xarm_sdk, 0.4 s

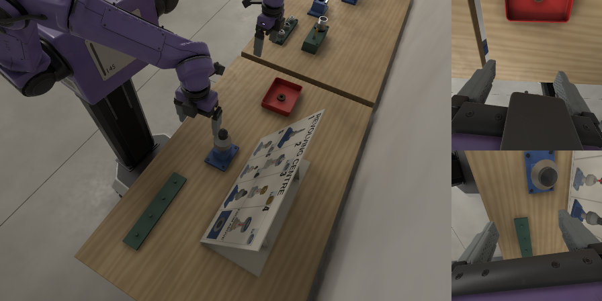R 475 -46 216, 1 1 -100, 98 19 1, 94. L 428 377 197, 0 0 -100, 0 -100 0, 94. Base. Camera 790 -373 809, -29 43 -85, 80 60 3
right.set_servo_cartesian([475.4, -46.2, 216.3, 179.6, -0.3, 100.9])
right.set_gripper_position(850)
left.set_servo_cartesian([428.3, 377.3, 197.5, 179.8, -0.1, 0.2])
left.set_gripper_position(850)
base.move(0.0, 0.0, 0.0)

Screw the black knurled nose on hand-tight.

right.set_servo_cartesian([442.5, -98.0, 231.6, 180.1, -0.2, 100.9])
left.set_servo_cartesian([428.6, 377.3, 197.3, 179.9, -0.1, 0.2])
base.move(0.2, 0.0, 0.0)
